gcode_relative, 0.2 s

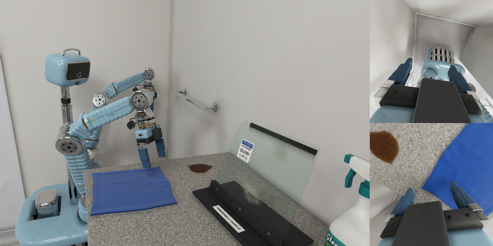R 272 -487 961, 17 -17 -97, -74 -68 -1, 94. L 424 202 960, 0 0 -100, 0 -100 0, 94. Camera 31 -1350 1382, 36 88 -30, 93 -37 4

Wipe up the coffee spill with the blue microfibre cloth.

T1 G91 G1 X-7.3 Y-3.7 Z0.6 A-0.4 B-0.4 C-1.3 S94.0
